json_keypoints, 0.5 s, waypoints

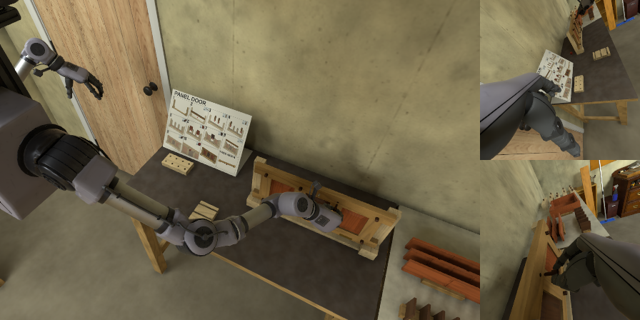R 484 -796 229, 78 -10 -62, -28 -94 -20, 1, tips 15 34 125, 21 56 126, 5 45 63, -12 43 56, -28 40 50. L 440 260 374, 0 1 -100, -50 87 1, 96, tips 15 12 123, 26 -105 124, 5 -106 125, -16 -106 122, -40 -102 103. Base. Camera -197 -745 1141, 60 28 -74, 45 -89 2
{"right": {"points": [390.7, -784.2, 302.9, 487.2, -786.3, 230.9, 481.2, -806.5, 226.5], "thumb": [15.1, 34.0, 124.6], "index": [21.2, 55.8, 125.9], "middle": [5.0, 45.1, 62.9], "ring": [-11.8, 43.3, 55.7], "little": [-27.8, 40.2, 50.5]}, "left": {"points": [440.3, 259.2, 493.5, 410.9, 310.3, 374.0, 468.9, 209.8, 373.1], "thumb": [15.0, 12.0, 123.1], "index": [25.9, -105.4, 124.4], "middle": [5.0, -106.2, 125.3], "ring": [-16.1, -106.3, 121.7], "little": [-39.7, -102.0, 103.2]}, "base": [0.0, 0.0, 0.000]}

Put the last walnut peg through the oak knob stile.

{"right": {"points": [398.8, -788.3, 304.0, 495.4, -788.4, 232.1, 490.4, -807.4, 228.2], "thumb": [17.5, 44.6, 121.6], "index": [20.2, 46.6, 122.6], "middle": [5.0, 45.2, 62.9], "ring": [-11.7, 43.4, 55.8], "little": [-27.6, 40.3, 50.4]}, "left": {"points": [440.3, 259.2, 493.5, 410.9, 310.2, 374.0, 468.9, 209.8, 373.1]}, "base": [0.0, 0.1, 0.000]}
